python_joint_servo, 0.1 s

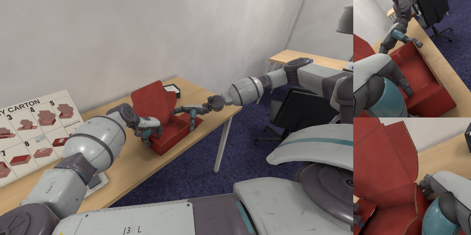R joints 105 50 -107 105 131 0 16, 710 -9 854, -15 87 -47, 99 15 -4, 119, tips 18 -28 143, 30 146 141, 7 146 145. L joints 104 59 -86 104 108 -52 -47, 677 187 874, 1 -4 -100, -15 99 -5, 27, tips 22 -25 153, 22 -90 155, 9 -55 93. Torso joints 421. Base. Camera 144 453 1480, 62 -48 -62, -62 -78 -1
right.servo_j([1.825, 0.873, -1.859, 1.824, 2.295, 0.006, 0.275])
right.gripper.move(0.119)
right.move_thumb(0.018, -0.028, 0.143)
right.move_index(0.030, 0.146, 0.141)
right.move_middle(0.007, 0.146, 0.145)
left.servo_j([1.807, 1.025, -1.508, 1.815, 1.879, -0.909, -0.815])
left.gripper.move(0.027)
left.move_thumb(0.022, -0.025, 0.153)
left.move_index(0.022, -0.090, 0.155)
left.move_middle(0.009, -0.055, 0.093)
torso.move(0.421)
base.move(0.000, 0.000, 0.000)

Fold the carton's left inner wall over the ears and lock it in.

right.servo_j([1.823, 0.872, -1.858, 1.823, 2.295, 0.004, 0.275])
right.move_thumb(0.018, -0.028, 0.142)
right.move_index(0.030, 0.148, 0.140)
right.move_middle(0.007, 0.147, 0.144)
left.servo_j([1.786, 1.040, -1.492, 1.810, 1.916, -0.896, -0.858])
left.gripper.move(0.000)
left.move_thumb(0.024, -0.055, 0.146)
left.move_index(0.026, -0.063, 0.148)
left.move_middle(0.009, -0.054, 0.089)
